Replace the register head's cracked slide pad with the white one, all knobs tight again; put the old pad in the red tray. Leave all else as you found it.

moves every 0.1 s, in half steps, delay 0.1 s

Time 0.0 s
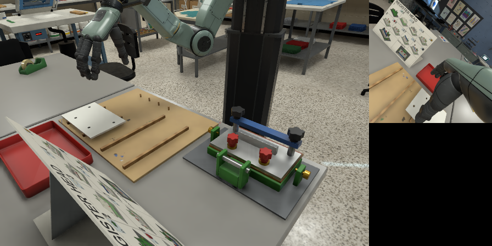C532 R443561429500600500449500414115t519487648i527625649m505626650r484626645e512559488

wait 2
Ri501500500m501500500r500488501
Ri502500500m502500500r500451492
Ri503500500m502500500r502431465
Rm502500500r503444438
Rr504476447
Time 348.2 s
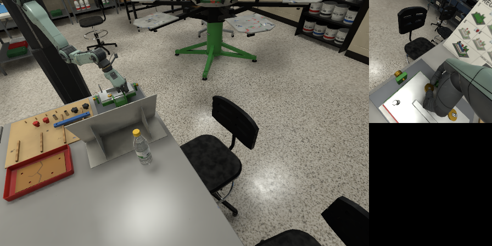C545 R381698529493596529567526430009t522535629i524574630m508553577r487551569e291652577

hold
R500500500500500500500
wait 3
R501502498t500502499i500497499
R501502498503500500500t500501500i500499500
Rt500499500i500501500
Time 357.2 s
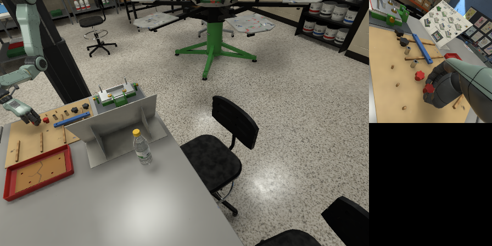C545 R258699466500600500590500457023t520535648i531577649m509578649r487549571e238656558

R531466516500498500500r500501497
R552478528500488500500t500510497m499494498
R570484534500480500500t500509498r500501498
R584488542500474500500r499502499
R591490546501472498500t500510497i499496499m500493498
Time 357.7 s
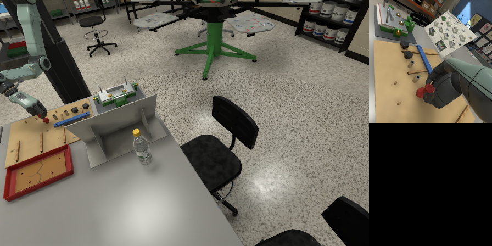C545 R274693474500600499595500469023t520535648i531577649m508578649r486551567e243658562

R593490547501470498500m500494498
R593490547501470498500t500512497m500493498
R594490548501470498500t501513497i499495499
R594490548501470498500m500492497
R593488547501470498500i499494499
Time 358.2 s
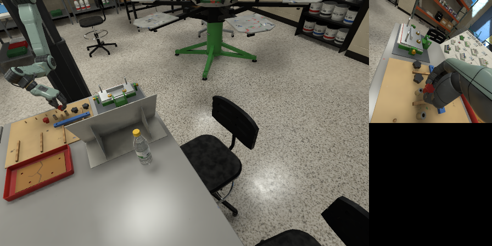C545 R297691486500600500600500495023t520536648i531577649m508578650r486552567e251659563

R593488547501472498500
R593488547501472498500
R593490547500470500500
R593490547500470500500
R593490547501472498500
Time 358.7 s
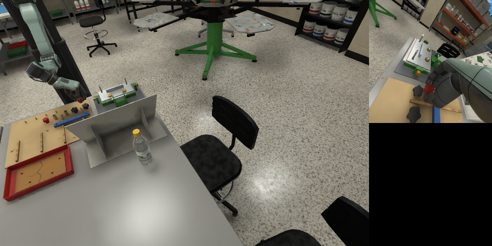C545 R323688499499600499597501523023t520535648i531576650m508578650r486552567e261657563

R593488547501472498500
R593488547501470498500
R593488547501470498500
R594490548501472498500
R594490548501472498500
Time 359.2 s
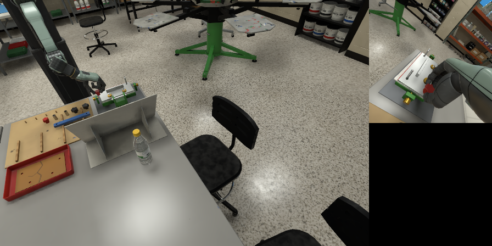C545 R349685513499600500587501550023t520535648i531576650m508578650r486552567e275652560

R593488547500472497500
R591490546500478497500
R587492545501488498500
R576500539501494498500
R562508531
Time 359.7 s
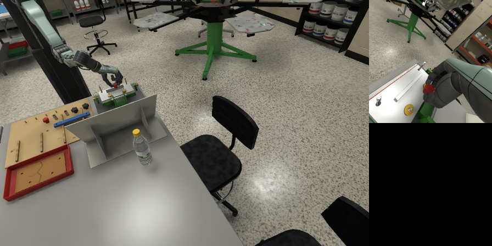C545 R374683526499600500575500566023t520535648i531576650m508578650r486552567e292643559

R542520520
R521528512
R508518503
hold
Rt500511498i500496499m499493498
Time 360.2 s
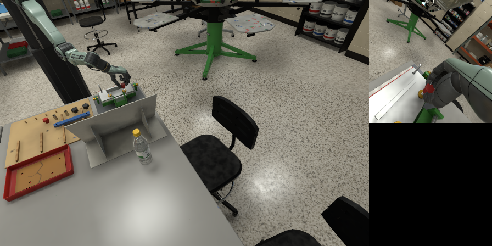C545 R382687530500600501575500566023t520535648i531576650m508578650r486552567e298640561

R498500499t499509498i500497499m499494498
Rm500494498
hold
hold
R497504500498502499500
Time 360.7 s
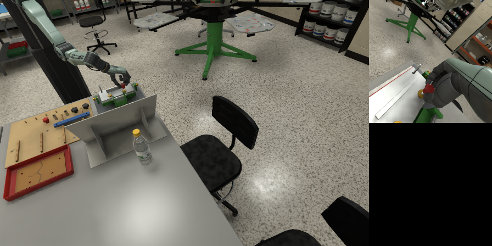C545 R382687530500600500575500566023t519535649i531576650m508578650r486552567e297640561

R496506502
R496510502
R499512502
R500516500
R500516500
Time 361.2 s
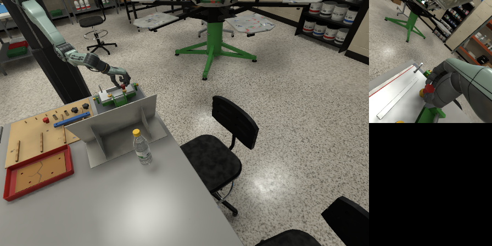C545 R381690530501600500576500565023t519535649i531576650m508578650r486552567e296642562

R500510500
hold
Rt501511497
Rt501510498i499498500
Rt501512497i499497499m499493498
R500504500t501513496m499492497
R502506501499506502500t501514496i499496499
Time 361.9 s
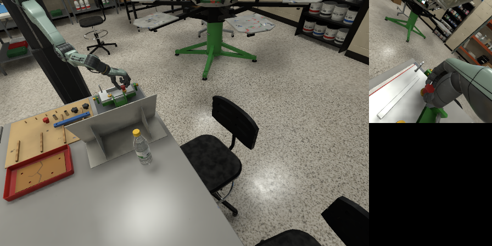C545 R381692530501600500576500565023t519535649i531576650m508578650r486552567e296642562

R503506500499532502500
R501506498500560500500
R500506500500574500500
R500506500500576500500
R501506498500572500500
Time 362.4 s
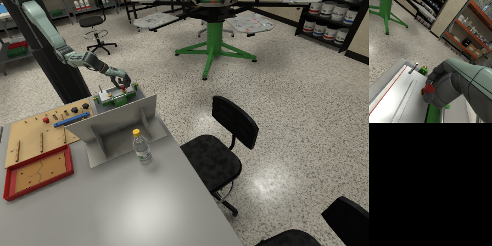C545 R381692530500600500595500532023t519535648i530576650m508578649r486552567e289650569

R501506498500570500500
R501506498498568499500
R501506498498568499500
R501506498499566502500
R500502497499552502500
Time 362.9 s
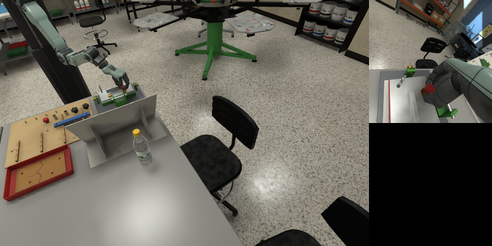C545 R381692531500600500594500467023t519535648i530576650m508577649r486552567e282658581

R500496497500528500500
R500492497
R498488499
R498486499
R500486497
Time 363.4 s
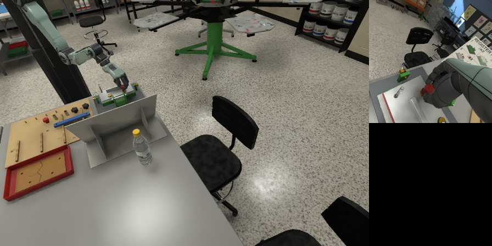C545 R381691531500600500584501445023t519535648i530577650m508578650r486552567e282659584

hold
hold
R500494497t500507498i500497499m500495498
R501498498498496499500t500501500i500499500m500499500
R500498497498476499500t500499500i500501500m500501500
R500498497500456500500
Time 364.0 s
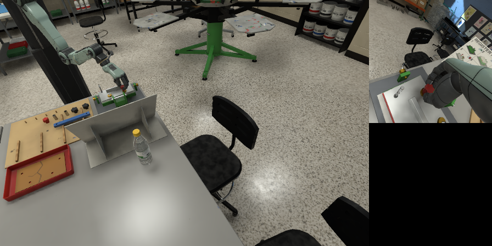C545 R381691531500600500584500446024t520534648i531577650m508578650r486552567e282658584

R500500497500448500500t499500500i500501500m500501500
R503500500500450500500t499501500
R512500497500468500500t499499500i500503500m500503500
R522500497t499498499i500503500m500503500
R524500508t499500499
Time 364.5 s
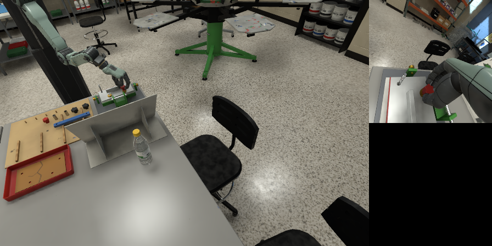C545 R383691530500600499599500484033t520528649i531580650m508581650r486552567e285655578

R524500518
R528500517t501509499
R533500510t502512498
R534502499t502515498
R532502485t500518497
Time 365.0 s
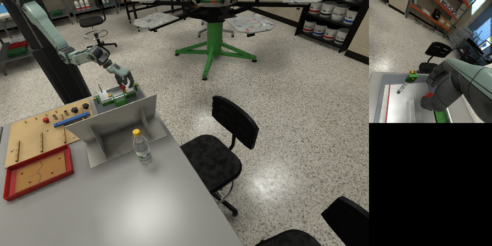C545 R389691534499600499599501484042t522521649i531581650m508582650r486552567e289654578

R524500473t496516497
R510500467t493511498
R501500476t493503499
Rt497497501
Rt499494502
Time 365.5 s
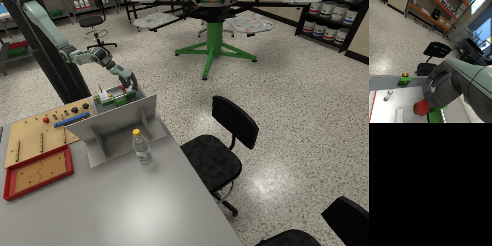C545 R393692528500600499599500484023t519540646i531581650m508582650r486552567e292651575

Rt501492502
R497500500t502491502
R490502490t502491502
R481502482t502490502
R471502485t500488502
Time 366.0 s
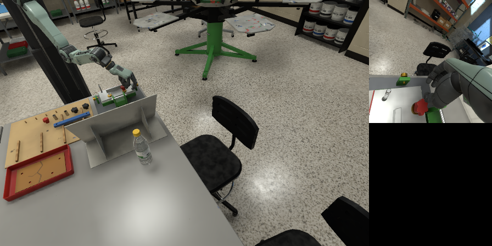C545 R393691527500600499599500484025t520537647i531581650m508582650r486552567e292651574

R467504494t501487502
R465506506502500501500t501485502
R468506521t503484502
R478504531t505486502
R492502537t507493501
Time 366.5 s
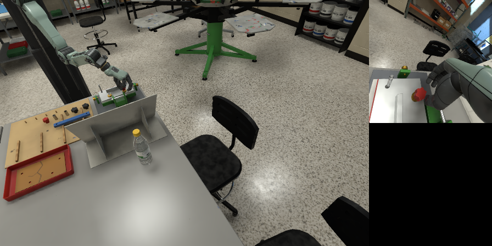C545 R386691525500600499599500484035t515528648i531581650m508582650r486552567e287653575

R507500533t507499501
R516502525t503503500
R525500514t502506500
R528500507t500507499
R528498494t499510499
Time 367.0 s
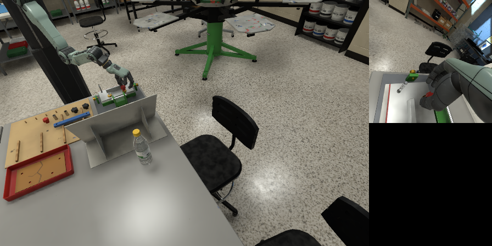C545 R388692533499600500599500484043t523520650i531581650m508582650r486552567e287655579

R526498482t497512498
R519498472t495513498
R507500465t492511498
R491502463t490505499
R479502468t491500500
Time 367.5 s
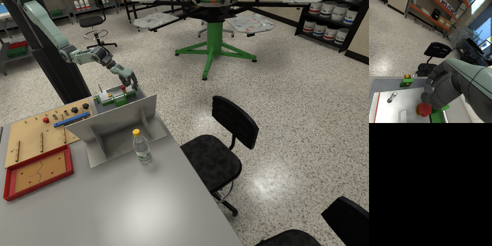C545 R393691529499600500599500484026t524537647i531581650m508582650r486552567e292651575

R471502482t492495501
R467502494t495492501
R469504507t498490502
R474504518t502490502
R482502526t504490502
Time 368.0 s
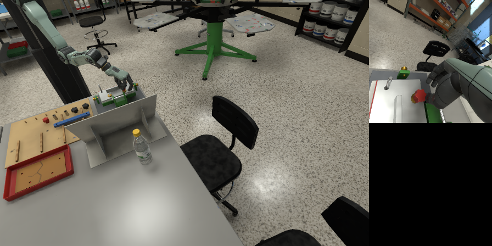C545 R387691525500600499599500484026t513537646i531581650m508582650r486552567e288653575

R491502534t507491502
R506502535t510495501
R520502533t512500501
R530502521t511506500
R533500506t508510499
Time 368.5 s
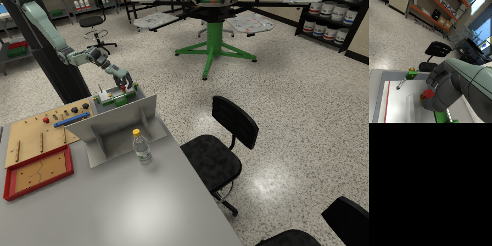C545 R387692533500600500599500484043t519519649i531581650m508582650r486552567e287655579

R530500491t504512499
R524498478t500512499
R515498471t496509499
R503500467t493505499
R490500467t492502499
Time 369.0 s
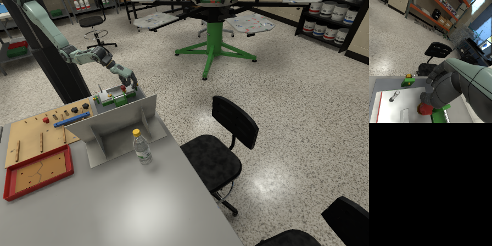C545 R393692531499600500599501484029t528533648i531581650m508582650r486552567e292651576

R479502471t491498500
R471502482t492494501
R465504496t493490502
R467504510t496488502
R473504522t499485503
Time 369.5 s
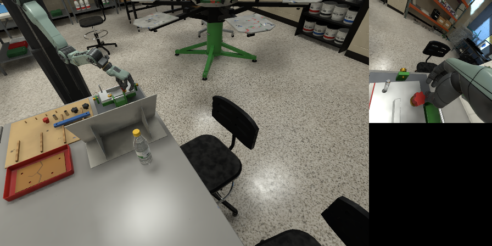C545 R389691525500600499599500484022t516541646i531581650m508582650r486552567e289652574

R482504529t503486503
R496502535t507490502
R510502533t510495501
R521502529t511501501
R529502518t510506500
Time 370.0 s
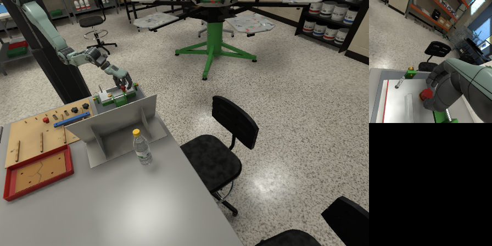C545 R385692531500600499599500484043t514520649i531581650m508582650r486552567e286655578

R533500503t507511499
R530498488t503513499
R523498480t500514498
R514498483t496512498
Rt493508499
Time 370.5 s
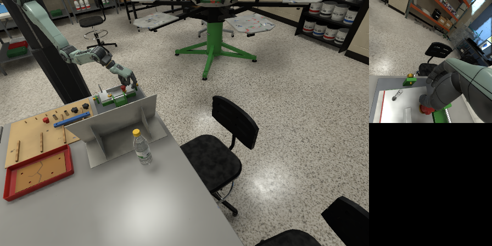C545 R392692532499600500599501484035t528528649i531581650m508582650r486552567e291652577

Rt492503499
Rt494500500
Rt495497500
R499502494t496495501
R500502490t497494501
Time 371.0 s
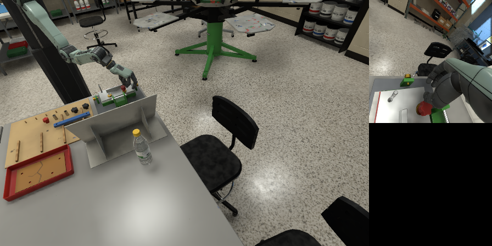C545 R393692531500600500599500484025t520537647i531581650m508582650r486552567e292651576

R498502486t497493501
R497502485t496492501
R494502485t496491501
R491502488t496490502
R490502490t496489502
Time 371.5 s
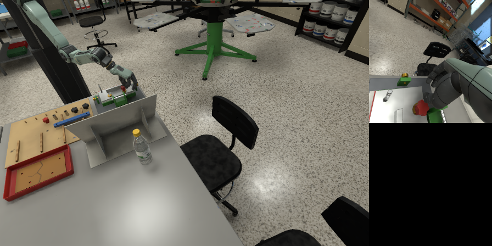C545 R393692528500600500599500484027t520536647i531581650m508582650r486552567e292650574

R489502489t496488502
R485504491t497488501
R485504493t499488501
R485504496t500488501
R484504498t502488502
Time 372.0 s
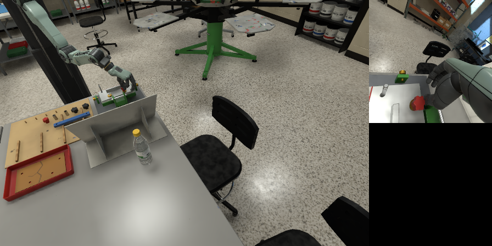C545 R392692525500600499599500484030t516533648i531581650m508582650r486552567e292650574

R483504502t503489502
R484502505t505491501
R485502506t506494501
R487502507t507495501
R488502509t507496501
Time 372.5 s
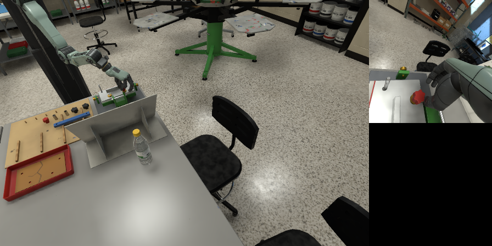C545 R388692524500600499599500484036t515527648i531581650m508582650r486552567e289652574

R487502510t507496501
R487502513t508496501
R489502517t509496501
R491502518
R503500500t510496501
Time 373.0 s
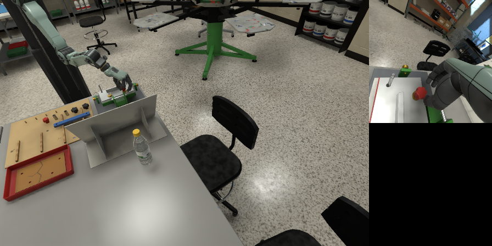C545 R386692525500600499599500484033t516529648i531581650m508582650r486552567e287654575

Rt511496501
Rt510498500
Rt508501500
Rt508502500
R501500508t508503500
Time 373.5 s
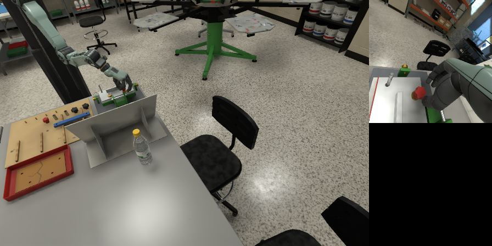C545 R386692524500600499599500485036t520526649i531581650m508582650r486552567e288653574

R501502506t508498500i500505500m500504500r500498505
R498504499t508496500i500507500m500506500r500499506
R491504505t507495500r501499506
R480502522i500502500r501499506
R479502537t504497500r500498505
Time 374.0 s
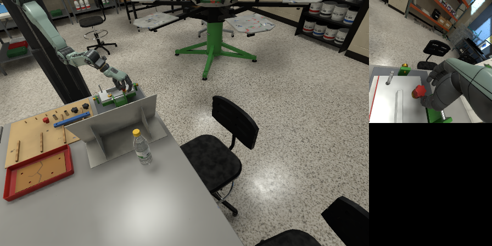C545 R385692525500600500599500485046t524523649i531588650m508588650r486550574e287653574

R486498537501500498500t498500500r500498504
R493500528t494502500
Rt494502500
R500500500r500500501
Rt498501500
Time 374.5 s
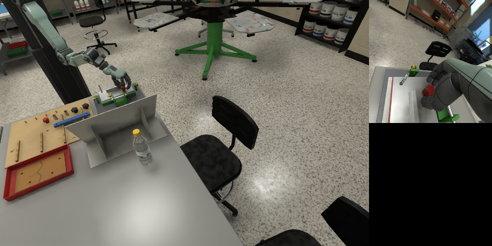C545 R382692531500600500599500484045t521524649i531588650m508588650r487548579e283657579

hold
R500500503
R502500501t500502500i500498500m500498500
R500500497t500505500i500494500m500494500
R498498493499500502500t500508500i500491500m500491500
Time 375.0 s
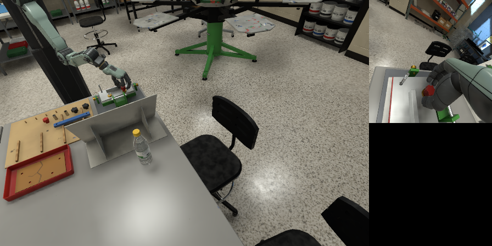C545 R382692531500600500599500484042t520525649i531587650m508587650r487548580e283657579

Rt500510500i500490500m500490500
Rt500510500i500494500m500495500
R500500500t500504500i500494500m500494500
Rt501510497i499494498m500494497r500500499
Rt502523492i498489496m500488494r500500496
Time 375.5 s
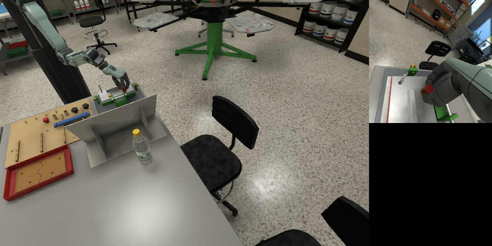C545 R382692530500600500599500484023t520534649i531575650m508577651r487548580e283656579

R500500500500504500500t503534487i498485494m499484492
R500498500500526500500t502526491i498489496m499487495r500500496
R500498500500548500500t502522493i498491497m500489496r500500497
R500498500500556500500r500500497
R501500498500558500500t506525491i498490497m500486494r500501497
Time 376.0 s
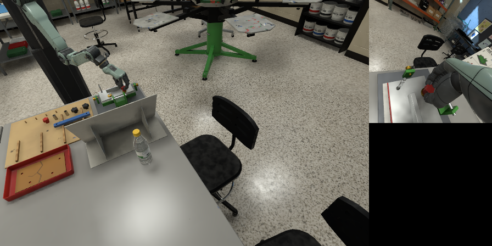C545 R382692531500600500592501461021t517536648i531574649m508578650r487548574e282658582

R500500497500560500500t507529490i498488496m499483493r500501497
R498498499499560502500t509532487i498487495m499482492r500501497
R498498499499558502500r500501497
R498498499500558500500t510531488
R498498499500560500500t511531488i497488496r500501498
